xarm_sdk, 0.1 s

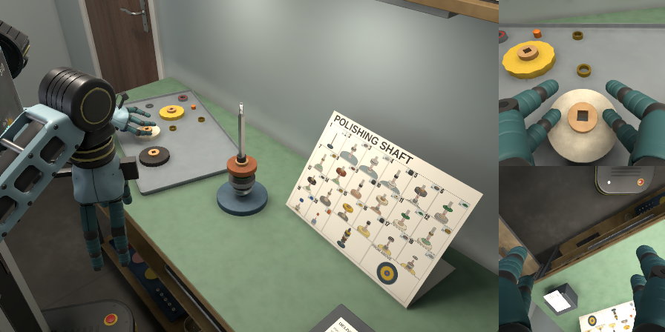R 339 -332 353, 0 0 -100, 0 100 0, 112, tips 19 -66 131, 19 66 131, -19 66 131, -19 -66 131. L 352 488 48, 84 21 -50, 24 -97 0, 49, tips 19 33 131, 19 -32 131, -19 -32 131, -19 32 131. Base. Camera 453 -816 812, 16 78 -60, 98 -20 0
right.set_servo_cartesian([338.6, -332.0, 352.6, 180.0, -0.1, -180.0])
right.set_gripper_position(850)
right.move_thumb(18.6, -65.9, 131.2)
right.move_index(18.6, 65.7, 131.2)
right.move_middle(-18.6, 65.7, 131.2)
right.move_ring(-18.6, -65.7, 131.2)
left.set_servo_cartesian([352.4, 487.9, 48.4, -179.6, -60.0, 13.8])
left.set_gripper_position(373)
left.move_thumb(18.6, 32.8, 131.2)
left.move_index(18.6, -32.4, 131.0)
left.move_middle(-18.6, -32.2, 130.8)
left.move_ring(-18.6, 32.4, 131.3)
base.move(0.0, 0.0, 0.0)

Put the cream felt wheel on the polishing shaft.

right.set_servo_cartesian([338.3, -332.4, 352.5, 180.0, -0.1, -180.0])
left.set_servo_cartesian([352.3, 487.9, 46.2, -179.6, -59.9, 13.7])
left.move_index(18.6, -32.5, 131.0)
left.move_middle(-18.6, -31.6, 130.7)
left.move_ring(-18.6, 32.5, 131.3)
base.move(-0.1, 0.1, 0.0)
